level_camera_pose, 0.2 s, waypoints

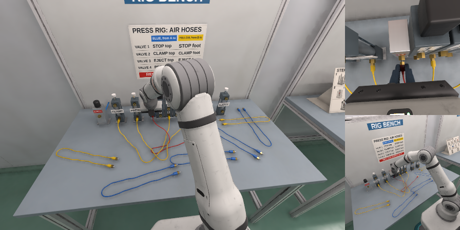R -118 548 657, -4 91 41, 99 0 11, 13. Base. Head -6 40. Camera 1431, 0 64 77, 100 0 0
R470637414496591541599500511013 B500500500 E500500

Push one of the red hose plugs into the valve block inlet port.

R470637416496591542599500510000
